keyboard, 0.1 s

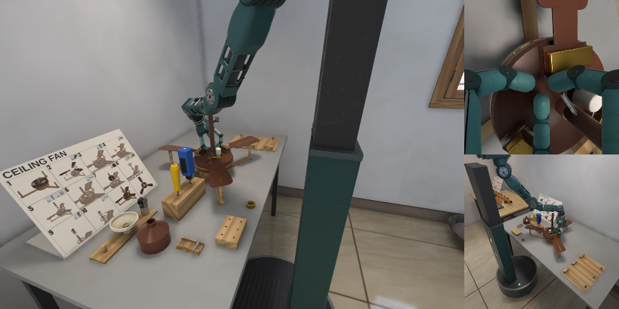R -92 412 1001, 47 86 -17, 10 -24 -97, 17, tips 0 -17 137, 15 9 137, -15 8 137. Base. Camera 1249, -1 41 91, 100 3 0

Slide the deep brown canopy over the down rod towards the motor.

> a1 f1 s3 x1
